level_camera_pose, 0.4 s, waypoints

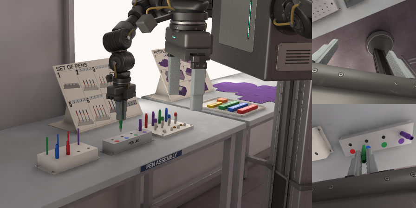R -116 482 1688, 0 100 0, 64 0 77, 11. L 58 195 835, 0 100 0, -29 0 96, 110. Base. Camera 1465, 1 25 97, 100 -3 0
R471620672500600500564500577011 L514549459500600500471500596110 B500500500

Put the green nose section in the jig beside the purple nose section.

R480624683500600500564500577000 L515549459500600500471500596110
